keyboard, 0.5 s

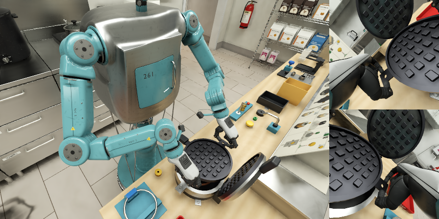R 101 598 277, 1 100 -1, 67 -2 -74, 15, tips 17 26 107, 18 66 108, 7 45 63. L 284 598 444, 2 100 -1, -67 2 74, 14, tips 16 -26 107, 17 -66 107, 6 -45 63. Base. Camera 1495, 3 67 74, 100 -4 0

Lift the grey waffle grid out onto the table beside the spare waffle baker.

R> d71 f2 w63 x15 L> d70 r1 w64 x14
